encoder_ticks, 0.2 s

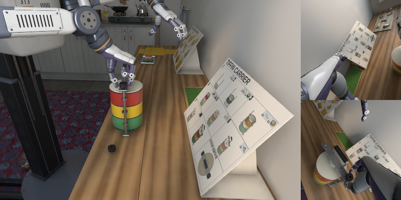R joints 88 42 -92 108 -104 52 -160, 541 -69 216, 0 0 -100, 65 76 0, 16, tips 17 25 125, 15 67 126, 6 45 69, -10 42 62, -22 40 56. L joints 109 57 -102 108 79 -60 39, 578 221 312, 0 0 -100, -96 30 0, 96, tips 15 35 108, 21 -128 108, 4 -128 109, -12 -129 106, -31 -124 85. Torso joints 739. Base. Camera 867 -586 473, -35 81 -47, 91 41 1
3049,2531,999,3272,863,2637,227,16,17,25,125,15,67,126,6,45,69,-10,42,62,-22,40,56,3285,2695,889,3278,2944,1362,2490,96,15,35,108,21,-128,108,4,-128,109,-12,-129,106,-31,-124,85,739,0,0,2048

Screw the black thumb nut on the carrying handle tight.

3049,2531,999,3272,863,2638,228,16,5,26,125,25,66,125,6,45,68,-10,42,62,-22,40,56,3285,2695,889,3278,2944,1362,2490,96,15,35,108,21,-128,108,4,-128,109,-12,-129,106,-30,-124,84,739,0,0,2048
